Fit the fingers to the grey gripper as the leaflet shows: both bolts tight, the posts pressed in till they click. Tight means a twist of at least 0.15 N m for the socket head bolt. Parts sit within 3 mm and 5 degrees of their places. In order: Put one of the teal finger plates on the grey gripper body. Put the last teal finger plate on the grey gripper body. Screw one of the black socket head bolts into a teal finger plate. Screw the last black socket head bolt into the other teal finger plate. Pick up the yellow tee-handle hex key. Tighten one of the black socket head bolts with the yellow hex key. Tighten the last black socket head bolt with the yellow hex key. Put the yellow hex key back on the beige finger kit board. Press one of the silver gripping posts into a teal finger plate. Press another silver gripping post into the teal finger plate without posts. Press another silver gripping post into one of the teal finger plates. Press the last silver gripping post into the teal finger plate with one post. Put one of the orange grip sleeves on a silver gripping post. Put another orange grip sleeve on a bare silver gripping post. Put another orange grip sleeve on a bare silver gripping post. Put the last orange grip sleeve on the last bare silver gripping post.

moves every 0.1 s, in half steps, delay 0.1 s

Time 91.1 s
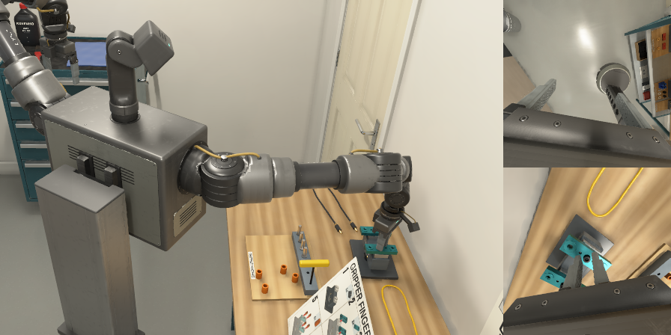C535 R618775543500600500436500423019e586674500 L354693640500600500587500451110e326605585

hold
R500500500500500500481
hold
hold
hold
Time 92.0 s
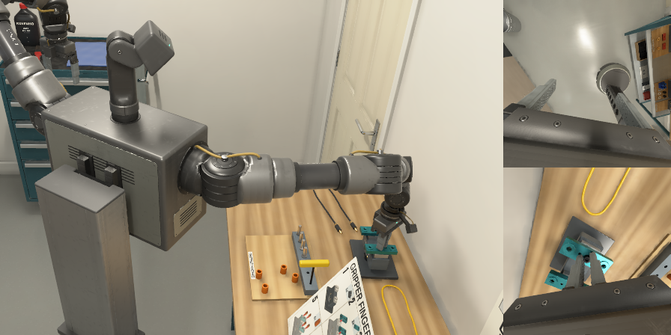C535 R618775544500600500423500437012e586675500 L354693640500600500587500451110e326605585

R500500500500618500500
R500500500500624500500
R498500500500624500500
R498500500500624500500
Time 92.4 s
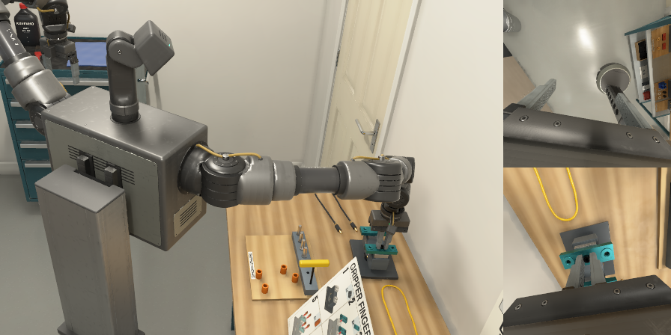C535 R618776544500600500401500511012e586679499 L354693640500600500587500451110e326605585

R498500500500624500500
R498500500500622500500
R498500500500624500500
R498500500500624500500
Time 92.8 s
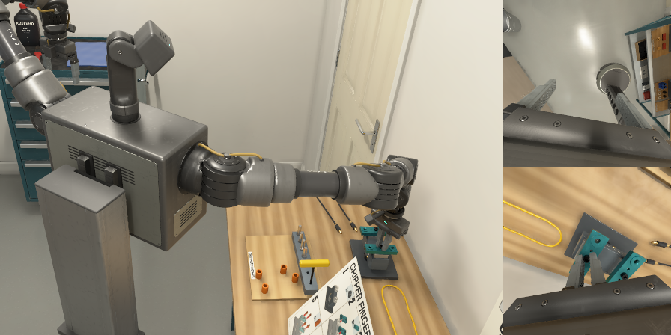C535 R618776543500600500442500582012e586682497 L355693640500600500587500451110e326605585

R498500500500622500500e500510498
R498500500500624500500
R498500500500624500500e501502502
R498500500500624500500
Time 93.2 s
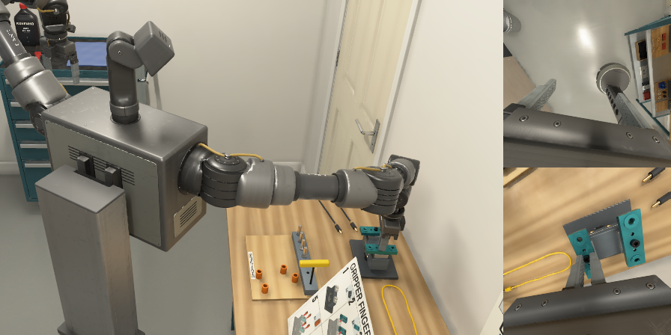C535 R618776543500600500522500597012e586685497 L354693640500600500587500451110e326605585

R498500500500624500500e501498502
R498500500500624500500
R498500500500622500500e501498502
R498500501500624500500
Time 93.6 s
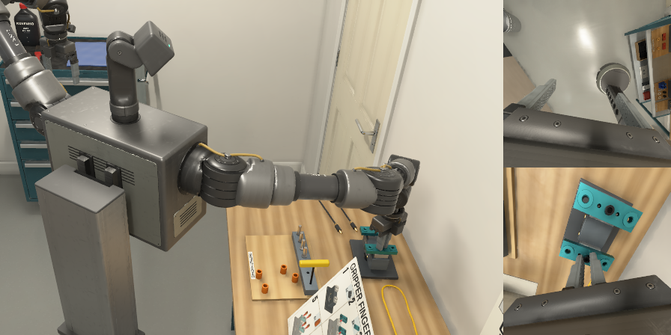C535 R618776543500600500588500548012e586685497 L354693640500600500587500451110e326605585

R498500501500624500500e500498502
R498500501500624500500
R498500501500624500500e500496502
R498500500500624500500
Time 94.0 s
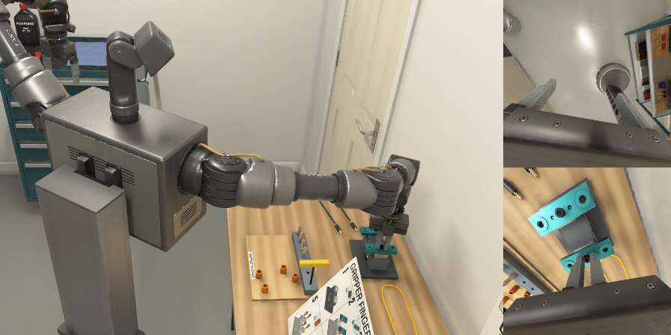C535 R618776543500600500594500466012e586686497 L354693640500600500587500451110e326605585

R500500500500624500500e500496502
R500500500500624500500
R500500500500614500500
R500500500500598500500
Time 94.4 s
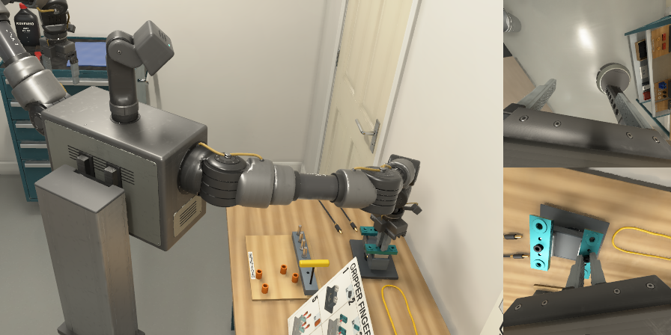C535 R618776543500600500537500407012e586685497 L354693640500600500587500451110e326605585

R500500500500570500500
R500500500500536500500
hold
hold
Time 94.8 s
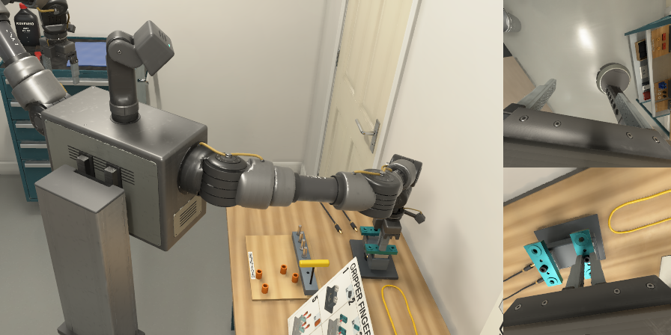C535 R618776543500600500498500400012e586688497 L354693640500600500587500451110e326605585

R500500500500500500540
R500500500500500500540
R500500500500500500540
R500500500500500500540
R500500500500500500540
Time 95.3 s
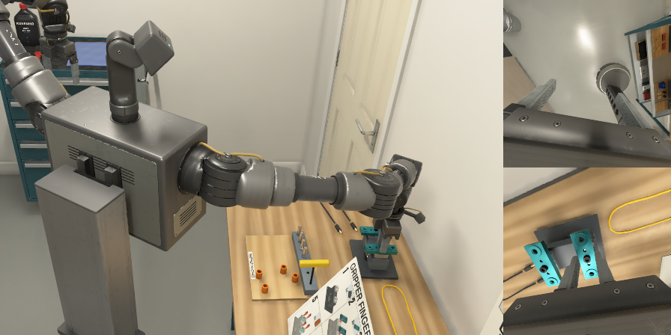C535 R618776543500600500498500400036e586688497 L354693640500600500587500451110e326605585

R498500500500500500540
R498500500500500500540
R500500500500500500534
hold
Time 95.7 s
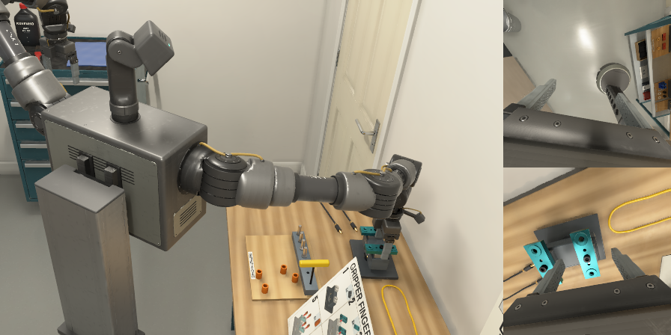C535 R618776543500600500497500400094e586688497 L354693640500600500587500451110e326605585

hold
R500496500
R500486500e501486494
R496474499500496500500e503478488
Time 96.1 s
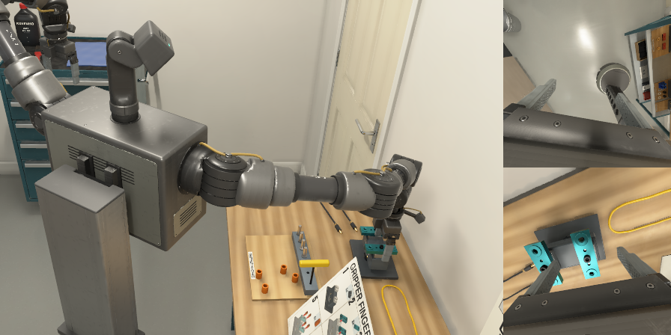C535 R618775544500600500497500400106e586688497 L354693640500600500587500451110e326605585

R481462491500480500500
R463458481500460500500e509468455
R432464467500434500500e509456434
R402474454500414500500e507458419
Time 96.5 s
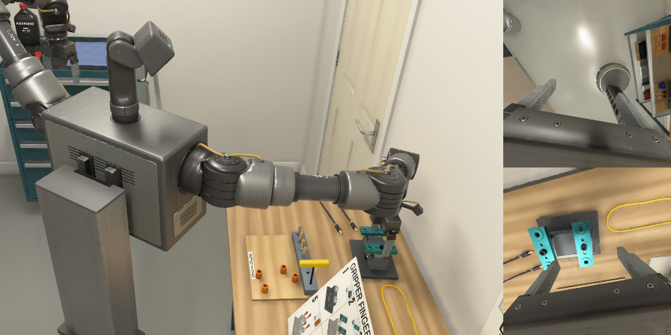C535 R613768541500600500515500401106e587683492 L354693640500600500587500451110e326605585

R381484445500400502500e503474418
R374490441500394502500e499490426
R374492441500392502500e495496433
R378492442500394502500e496496450
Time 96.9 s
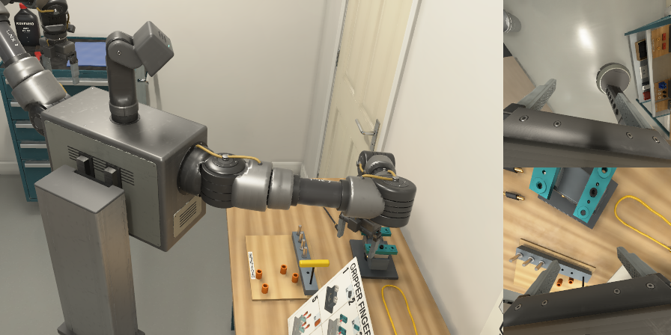C535 R590765531501600500574499433106e588677476 L354693640500600500587500451110e326605585

R385492446500400502500
R398494453500412502500
R420496465500434502500
R440496474500452502500
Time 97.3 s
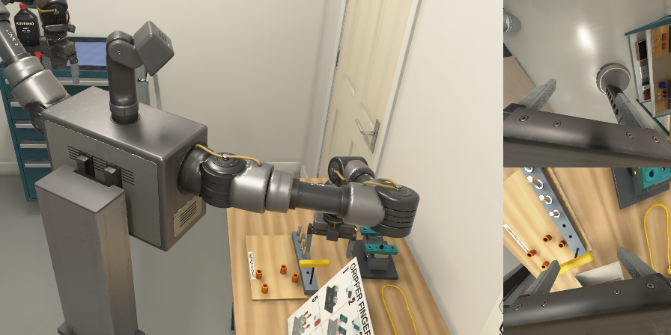C535 R569764521501600501600499491106e586676468 L354693640500600500587500451110e326605585

R463498483500472502500
R480500491500488502500e501492504
R491500496e501490506
Re501496504
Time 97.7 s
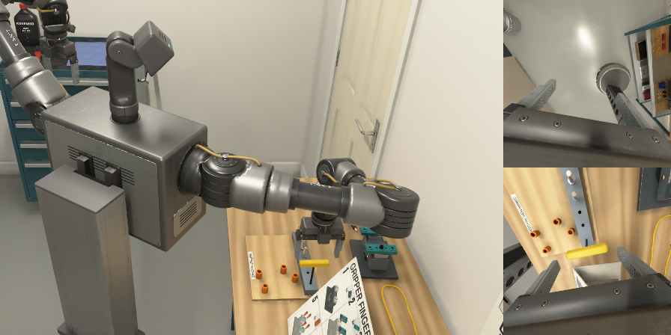C535 R562763518500600500600500508106e586676467 L354693640500600500587500451110e326605585

hold
R500500500
hold
R500506500
R500516500
R500532500
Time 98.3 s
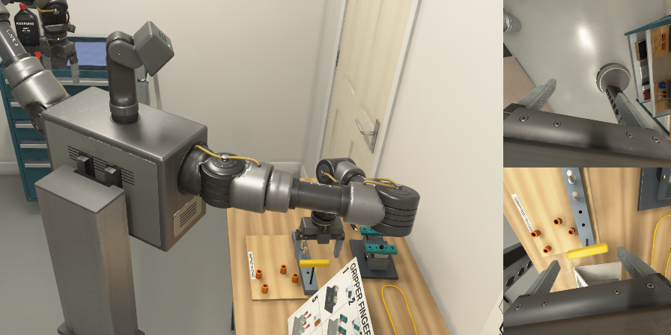C535 R561764518500600500600500508106e586676467 L354693640500600500587500451110e326605585

R500550500
R498556500500498500500
R500552500
R500538500
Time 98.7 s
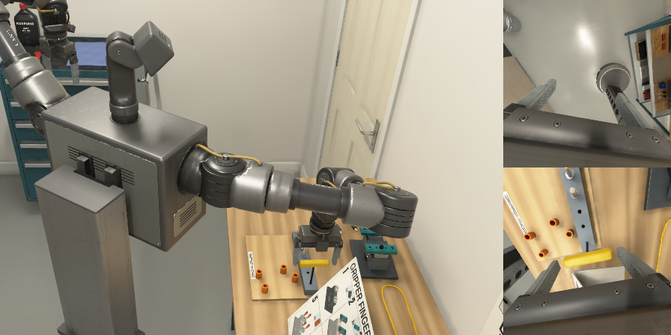C535 R561772518500600500600500508106e587679469 L354693640500600500587500451110e326605585

R500524498
R500512500
hold
hold
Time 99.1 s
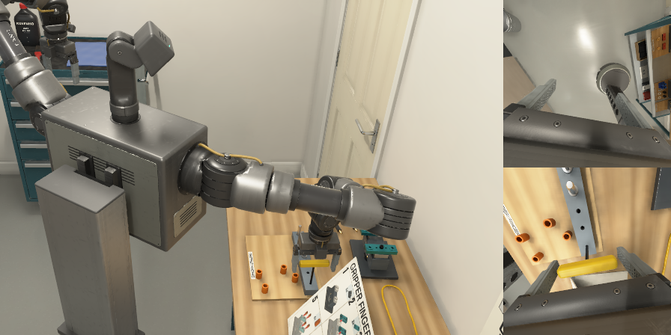C535 R561778518500600500600500509106e587682470 L354693640500600500587500451110e326605585

R500500500
hold
R500500500500500500460
R500500500500500500460
R500500500500500500460
R500500500500500500460
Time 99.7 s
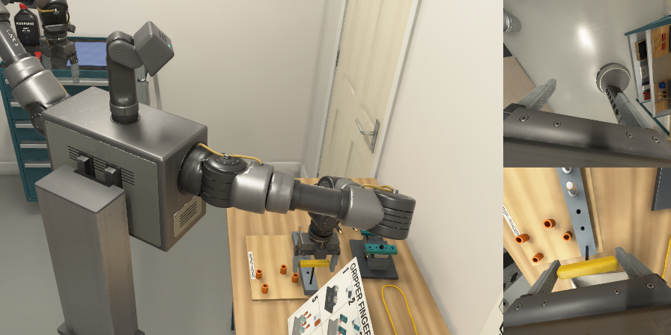C535 R561778518500600500600500509094e587682470 L354693640500600500587500451110e326605585

R500500500500500500460
R500500500500500500490
R498498500500500500490
R498486500500500500490
R500474500
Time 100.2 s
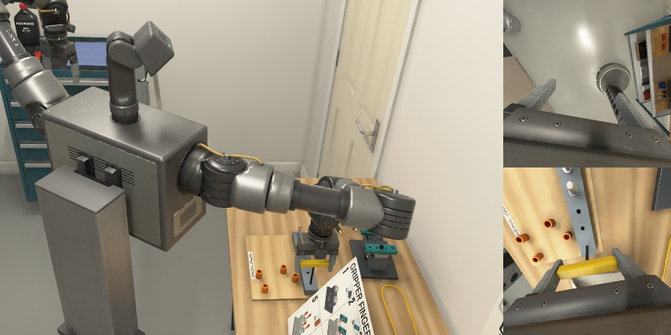C535 R561778518500600500600500509089e587682470 L354693640500600500587500451110e326605585

R500462500
R502452500498496500500
R510438509500468500500
R524426520500434500500e502462499
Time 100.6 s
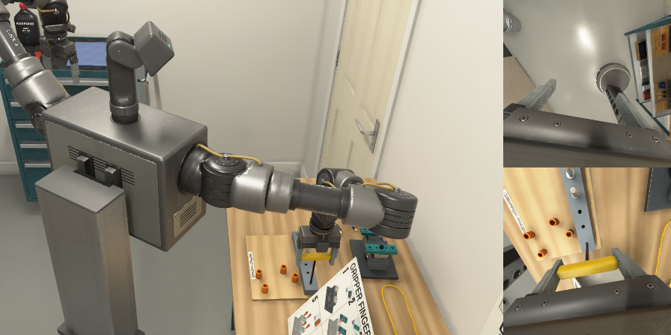C535 R562770518500600500599500511089e587679469 L354693640500600500587500451110e326605585

R543430535498404500500e503450515
R562442552498386500500e505442532
R575458563500378500500e502450542
R580470568500376500500
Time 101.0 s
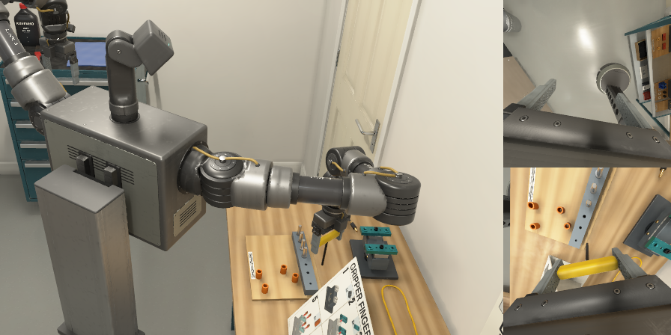C535 R571757526499600500570500571089e587670471 L354693640500600500587500451110e326604585

R580476568500378500500
R580478568500376498500
R583480567502376499500
R583480567502374499500e494472568
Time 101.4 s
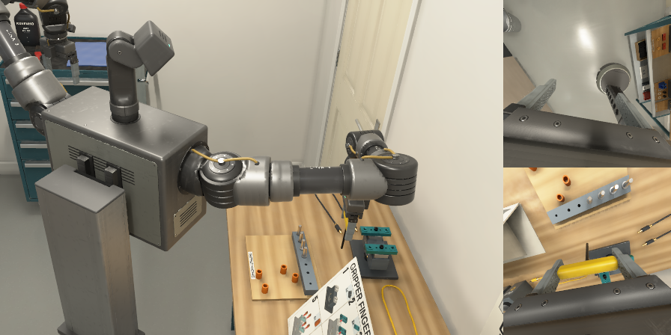C535 R587752539499600500494500600089e587665481 L354693640500600500587500451110e326605585

R580482568500376500500
R582480571500376498500
R580480568500378498500
R579482566502380499500
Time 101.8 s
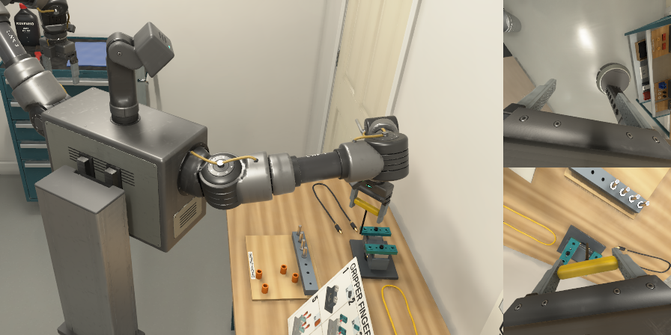C535 R603748553499600500422500562089e586660496 L354693640500600500587500451110e326605585

R567484557502398499500
R553488545500422498500
R536492529500454498500
R521496517500480500500
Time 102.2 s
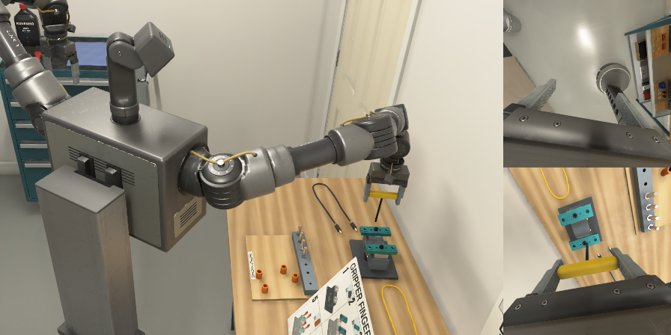C535 R616745563500600500400500503089e581658514 L354693640500600500587500451110e326605585

hold
hold
R500500498
hold
